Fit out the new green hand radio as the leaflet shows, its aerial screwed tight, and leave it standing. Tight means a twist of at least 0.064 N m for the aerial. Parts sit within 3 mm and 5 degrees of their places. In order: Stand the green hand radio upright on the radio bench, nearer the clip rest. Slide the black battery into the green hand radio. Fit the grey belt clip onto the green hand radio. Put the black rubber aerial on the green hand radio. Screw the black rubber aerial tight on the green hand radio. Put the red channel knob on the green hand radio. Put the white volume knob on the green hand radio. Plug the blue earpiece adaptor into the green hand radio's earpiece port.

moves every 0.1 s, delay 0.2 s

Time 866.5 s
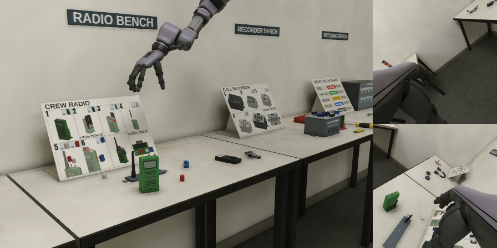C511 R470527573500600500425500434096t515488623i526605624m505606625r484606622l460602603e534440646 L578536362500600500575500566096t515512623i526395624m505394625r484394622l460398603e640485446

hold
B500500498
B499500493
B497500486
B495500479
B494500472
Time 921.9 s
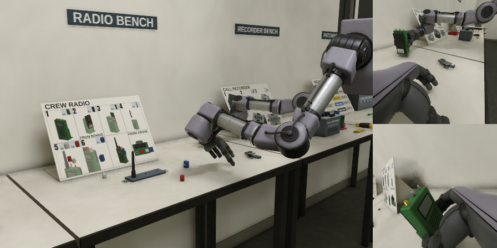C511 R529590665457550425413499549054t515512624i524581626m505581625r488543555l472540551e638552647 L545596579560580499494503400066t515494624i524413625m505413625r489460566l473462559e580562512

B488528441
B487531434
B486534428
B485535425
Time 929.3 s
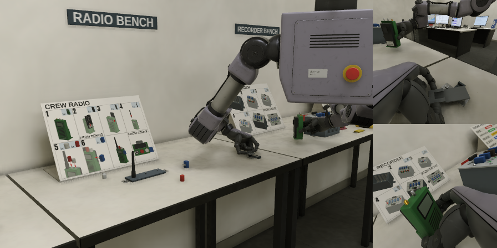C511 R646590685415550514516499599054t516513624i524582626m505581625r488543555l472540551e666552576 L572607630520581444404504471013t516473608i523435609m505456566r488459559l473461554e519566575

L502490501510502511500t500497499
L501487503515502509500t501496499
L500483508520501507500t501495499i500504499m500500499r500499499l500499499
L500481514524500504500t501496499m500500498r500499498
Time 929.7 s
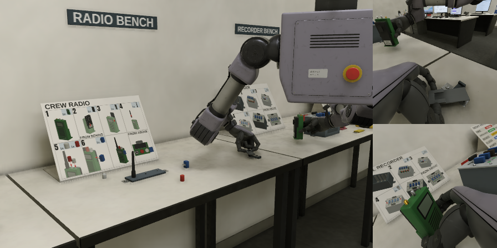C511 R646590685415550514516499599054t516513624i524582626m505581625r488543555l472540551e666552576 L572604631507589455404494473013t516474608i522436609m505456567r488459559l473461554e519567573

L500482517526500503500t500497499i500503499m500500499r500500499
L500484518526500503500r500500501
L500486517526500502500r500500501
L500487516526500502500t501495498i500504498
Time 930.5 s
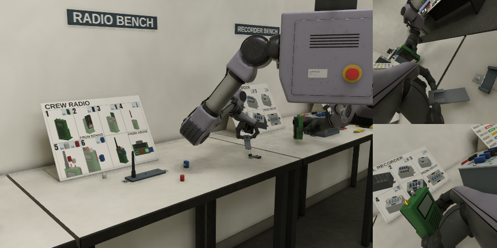C511 R646590685415550514516499599054t515513624i524582626m505581625r488543555l472540551e666552576 L572591647498596527404505473013t515473608i522436609m505456564r488458557l472460552e511565561

L501491510527500503500r500500499
L501494509526500502500m500499499
L501496509526500502500
L500498508525500503500
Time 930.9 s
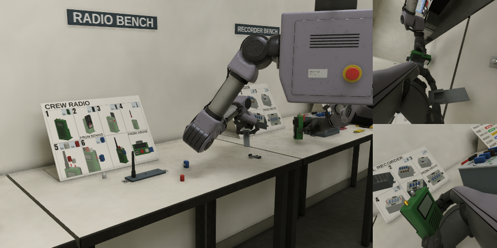C511 R646590685415550514516499599054t515513624i524582626m505581625r488543555l472540551e666552576 L572587652495580560404512476013t515473608i522436609m505455563r488457556l472459551e515569550

L501501506521500503500
L501505505517500502500
L501507504515500501500
L500507501513500501500t501497499i500503499
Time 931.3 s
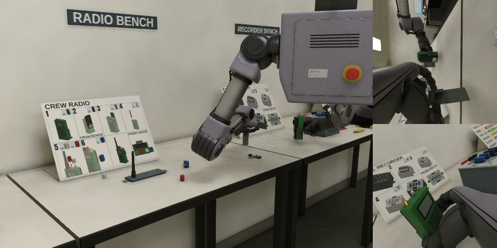C511 R646591685415550514516499599054t515513624i524582626m505581625r488543555l472540551e666552576 L572587656493558581403515480013t515473608i522436609m505455563r488457556l472459551e523573540

L500508498512500501500t501498499i500502499m500501502r500501502l500501501
L501508496512500501500m500501503l500501502
L501508495512500501500m500501503r500501503l500501502
L501508493511500502500i500503499
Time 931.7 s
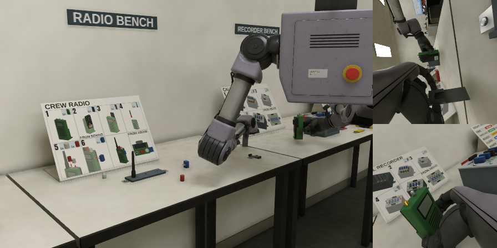C511 R646591685415550514516499599054t515513624i524582626m505581625r488543555l472540551e666552576 L572589656492542590403517483013t516473608i522436609m505455564r488458557l472460552e527574533

L501508488509500501500
L501506484506500500500
L501505486496500500500i500504499m500500501
L502504491487500499500t501497500
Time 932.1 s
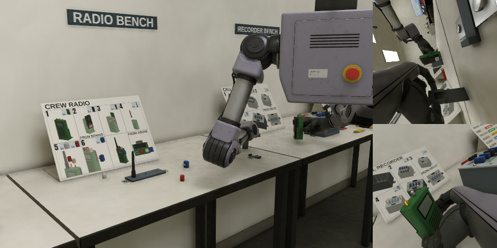C511 R646590685415550514516499599054t515513624i524582626m505581625r488543555l472540551e666552576 L573591651491530595403518485013t516473608i522436609m505456566r488458559l472461553e530574525

L502502495482500498500t501498500i500503499
L501502496482500498500
L500503495481500498500
L500504495481500498500
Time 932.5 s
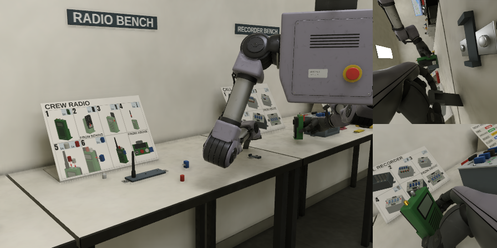C511 R646590685415550514516499599054t515513624i524582626m505581625r488543555l472540551e666552576 L573594648492549587403516482013t516474608i522436609m505456567r488458559l472461553e529574526

L500505495481500498500t500496499i499504499
L500505495482500498500
L500506495482500498500
L501506495481500498500
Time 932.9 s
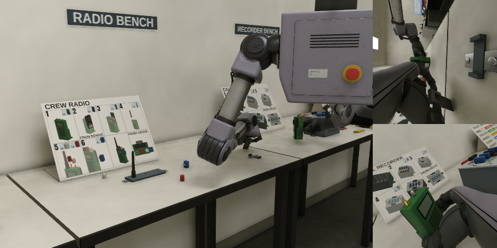C511 R646590685415550514516499599054t515513624i524582626m505581625r488543555l472540551e666552576 L573597645494571570403513478013t516474608i522436610m505456567r488458559l472461553e524573533

L501507496481500498500
L501507496481500498500t501496499
L501511495481500498500
L501513495481500498500
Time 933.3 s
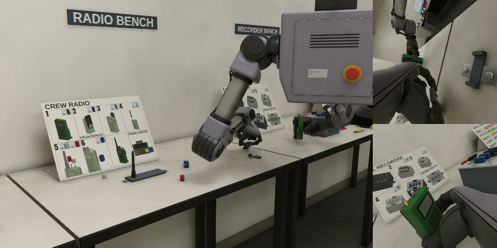C511 R646590685415550514516499599054t515513624i524582626m505581625r488543555l472540551e666552576 L574600642496587550404510475012t516473608i522437610m505456567r488458559l472461553e521572541

L501513496484500498500t501497499
L500510498488500499500
L500506499493500499500
Lt501496499
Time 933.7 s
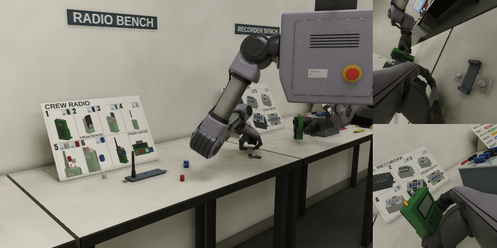C511 R646590685415550514516499599054t515513624i524582626m505581625r488543555l472540551e666552576 L574605639498596529404506473012t516473608i522437610m505456567r488458559l472461553e520572548

Li500503499
hold
L500500500i500502499
L500502500t500499500i500501500
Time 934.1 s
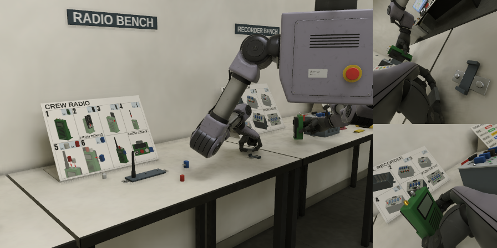C511 R646591685415550514516499599054t515513624i524582626m505581625r488543555l472540551e666552576 L574606639498596527404506473011t516472608i522438610m505456567r488458559l472461553e520572549

L500503500t500500499i500501500
Li500500499
Lt500500499i500500499
Lt500501500i500500499
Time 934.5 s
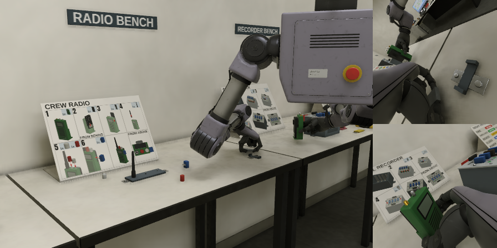C511 R646591685415550514516499599054t515513624i524582626m505581625r488543555l472540551e666552576 L574607639498596527404506473013t516473608i522436610m505456567r488458559l472461553e520572549

Lt500504500i500499499
Lt500505500i500497499
Lt500498500i500501499m500501507r500502507l501502506
L500500501t500493499i500505499m500501505r500501505l500502505
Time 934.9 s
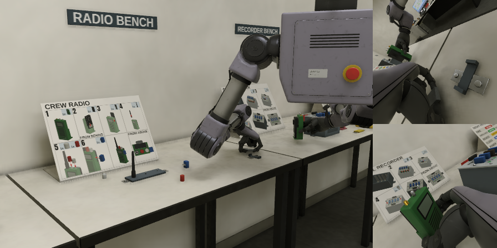C511 R646591685415550514516499599054t515513624i524582626m505581625r488543555l472540551e666552576 L574607639498596527404506473017t516477608i523434609m505456567r488458559l472461553e520572549

Lt500492499i499507499m500499500r500499500l500500501
Lt500501500i500499500m500500502r500500502l500500502
Lt501498499i500502499m500500502r500501502l500500501
Lt501494498i500506497m500500499r500500499l500500499
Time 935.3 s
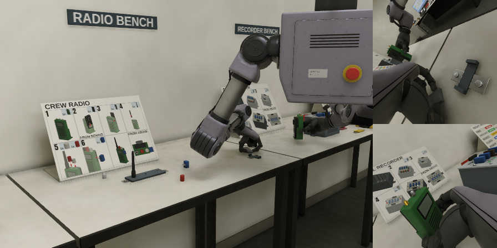C511 R646591685415550514516499599054t515513624i524582626m505581625r488543555l472540551e666552576 L574607639498596527404506473013t515474608i522436609m505456571r489459563l473462557e520572549

Lt501491498i500508497m500500497r500500497
Lm500500497r500500497l500500498
Lt501491498i499509497m500500497r500500497l500500498
Ri500484498m499483496 L500498500t501491497m500500497l500500498
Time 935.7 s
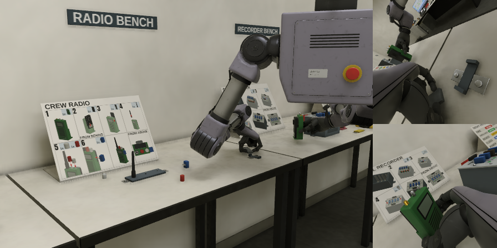C511 R646591685415550514516499599054t515513624i524582626m505581625r488543555l472540551e666552576 L574607639498596527404506473012t516473608i522436609m505457570r489460562l473462556e520572549

R500497502 L500490500m500500497r500499497l500500498
R500494503i500484498m499483496 L501481503m500500497r500499497l500499498
Ri500484498m499483496 L503469510501501501500
R500498502i500484498m499483496 L507462520502502501500m500499497r500499498l500499498
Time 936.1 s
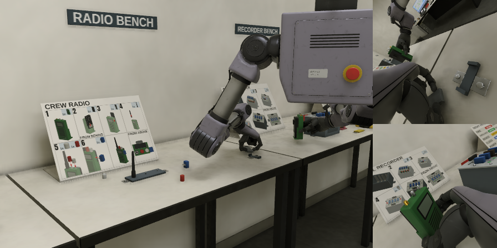C511 R646590686415550514516499599054t515513624i524582626m505581625r488543555l472540551e666552577 L574603639498596527404506473011t515473608i522437610m505456566r488459558l473462554e518571550

Ri500484498m499483496 L511461535503502500500
Ri500484498m499483496 L515463549
Ri500484498m499483496 L516466554501500499500r500499499l500499499
Ri500484498m499483496 L516465555500499499500
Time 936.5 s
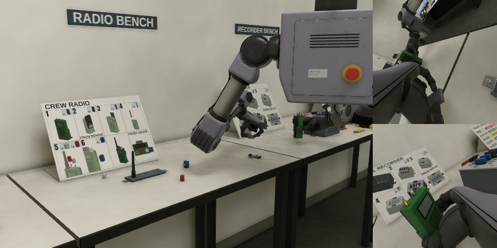C511 R646589686415550514516499599054t515513624i524582626m505581625r488543555l472540551e666551577 L578588653499596530403506475012t515473608i522437610m505455563r488458556l472461552e524572566

Ri500484498m499483496 L515464553498498499500
Ri500484498m499483496 L515463549497497500500
Ri500484497m499483496 L514463542
Ri500484497m499483496 L512466533499500501500
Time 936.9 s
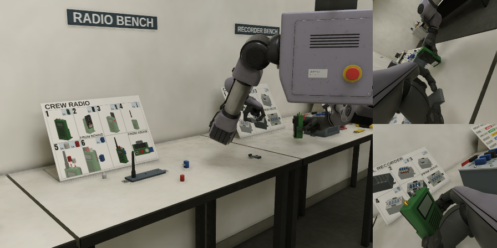C511 R646589686415550514516499599054t515513624i524582626m505581625r488543555l472540551e666551577 L585573674499596527404507473012t515473608i522437610m505455563r488457555l472460551e543568591

Ri500484498m499483496 L508474523
L505484514
Ri500484498m499483496 L502492506501500501500
Ri500484498m499483496
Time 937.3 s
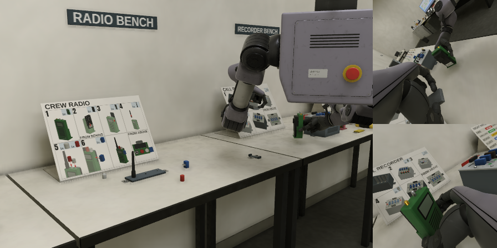C511 R646589686415550514516499599054t515513624i524582625m505582625r488543555l472540551e666551577 L589562685499597526404506473012t515473608i522437610m505455563r488457555l472460551e553561603

Ri500484498m499483496 L500500500
Ri500484498m499483496
Ri500484498m499483496 B500500501
Ri500484498m499483496 B499499507
Ri500484498m499483496 B496497517
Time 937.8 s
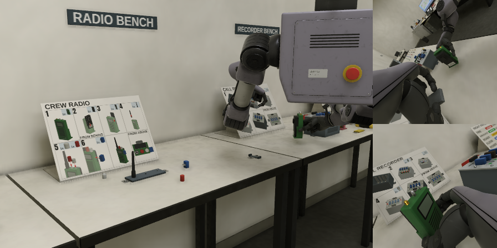C511 R646589686415550514516499599054t515513624i524582625m505582625r488543555l472540551e666551577 L589561685498596526404505473012t515473608i522437610m505455563r488457555l472460551e553560604

Ri500484498m499483496 B493495529
Ri500484498m499483496 B491494541
Ri500484498m499483496 B489492552
Ri500484498m499483496 B487491561
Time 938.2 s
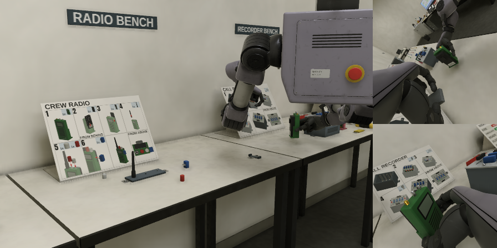C511 R637589686414550509510499599054t515513624i524582625m505582625r488543555l472540551e663551578 L580561682496596526406505467012t515473608i522437610m505455563r488457555l472460551e548560597

Ri500484498m499483496 Lt502491497i499509495 B485489568
Ri500484498m499483496 B484488575
Ri500484498m499483496 B483487580
Ri500484498m499483496 B483487582
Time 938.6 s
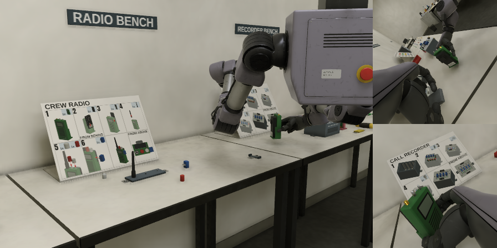C511 R609589681414550494492499600054t515513624i524582625m505582625r488543555l472540551e653551580 L554561667492596525413506451012t515473608i522437610m505455563r488457555l472460551e537560576

Ri500484498m499483496 B483487582
Ri500484498m499483496 B483487581
Ri500484498m499483496 B484487580
Ri500484498m499483496 B485488573
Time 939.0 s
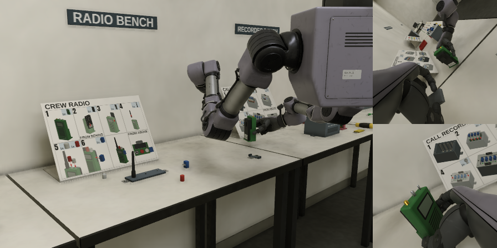C511 R574589668418550474469499595054t515513624i524582625m505582625r488543555l472540551e640551580 L523561641486596523427506432012t515473609i522437609m505455563r488457555l472460551e528560549

Ri500484498m499483496 B486489568
Ri500484498m499483496 B487490560
Ri500484498m499483496 B489492552
Ri500484498m499483496 B491494540
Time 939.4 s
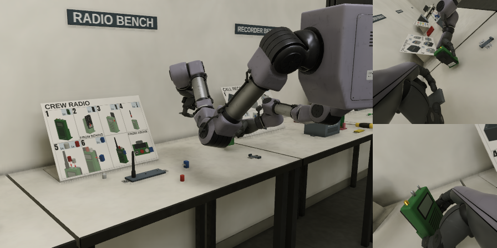C511 R547589650425550457450499587054t515513624i524582625m505582625r488543555l472540551e631551578 L503561613482596520442506418012t515473609i522437609m505455563r488457555l472460551e527560525

Ri500484498m499483496 B494496529
Ri500484498m499483496 B496498517
Ri500484498m499483496
Ri500484498m499483496
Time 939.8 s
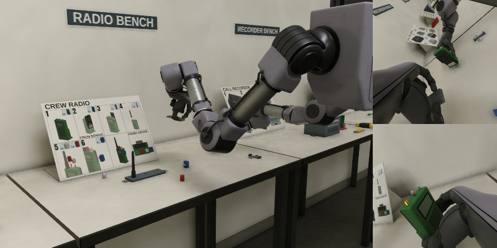C511 R534589638430550450441499581054t515513624i524582625m505582625r488543555l472540551e626551576 L495561597480596517452506413012t515473609i522437609m505455563r488457555l472460551e528560514

Ri500484498m499483496
Ri500484498m499483496
Ri500484498m499483496
Ri500484498m499483496
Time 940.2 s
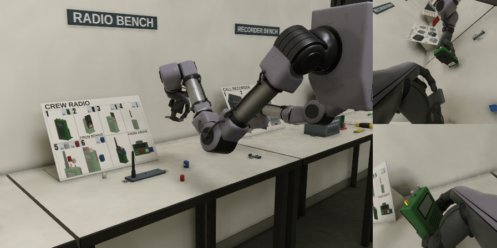C511 R534589638430550449441499581054t515513624i524582625m505582625r488543555l472540551e626551576 L494561597480596517452505412012t515473609i522437609m505455563r488457555l472460551e528560514

Ri500484498m499483496
Ri500484498m499483496
Ri500484498m499483496
Ri500484498m499483496
Ri500484498m499483496
R497502499i500484498m499483496 L501501504500498496500
R494506497i500484498m499483496 L502503508500494491500
R490510496i500484498m499483496 L504506515500490484500
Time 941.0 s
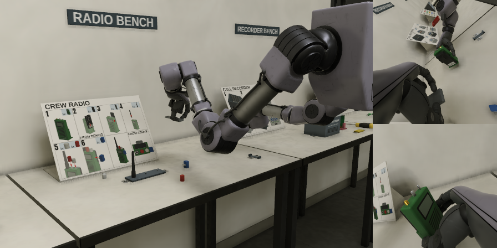C511 R534589638430550449441499581054t515513624i524582625m505582625r488543555l472540551e626551576 L494561596480596517452506412012t515473609i522437609m505455563r488457555l472460551e528560514

R489513495i500484498m499483496 L506508521500486477500
R491513496i500484498m499483496 L508510525501482471500
R496511498i500484498m499483496 L509510526502480468500
R500506500i500484498m499483496 L511511526502479466500
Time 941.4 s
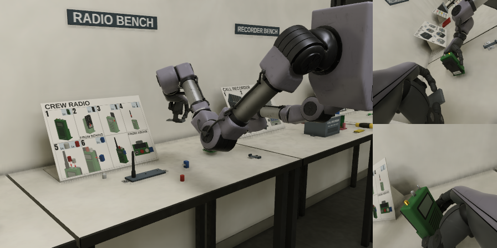C511 R530594635430550449441499581054t515513624i524582625m505582625r488543555l472540551e624547578 L497564603503599515470515406012t515473609i522437609m505455563r488457555l472460551e528559517

Ri500484498m499483496 L512512525502479465500
R501501501i500484498m499483496 L513512523502480465500
Ri500484498m499483496 L513513520501479464500
Rt502534491i500484498m499483496 L513513518501479464500
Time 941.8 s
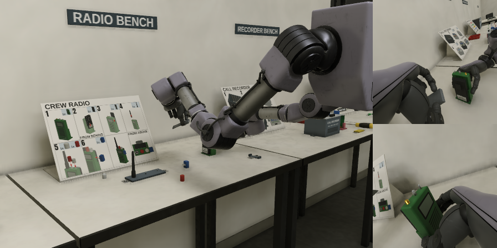C511 R530596635430550449441499581054t516513624i524582625m505582625r488543555l472540551e624546579 L503568614543587524508523403012t515473609i522437609m505455563r488457555l472460551e529559518

Ri500484498m499483496 L514514516500479464500
Ri500484498m499483496 L515515514500480464500
Ri500483498m499483496 L515514512499481466500
Ri500484498m499483496 L518514511499484471500
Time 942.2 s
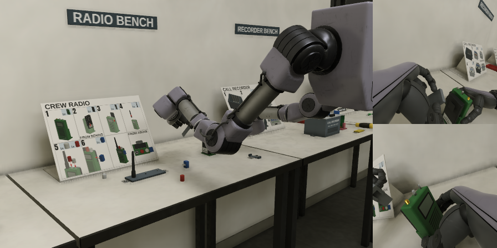C511 R530596635430550449441499581054t516513624i524582625m505582625r488543555l472540551e624546579 L510572622572557541544509411012t515473609i522437609m505455563r488457555l472460551e534564515

Ri500484498m499483496 L521513513499488478500
Ri500484498m499483496 L521511513500493487500
Ri500483498m499482496 L517508512
Ri500483498m499483496 L510504507
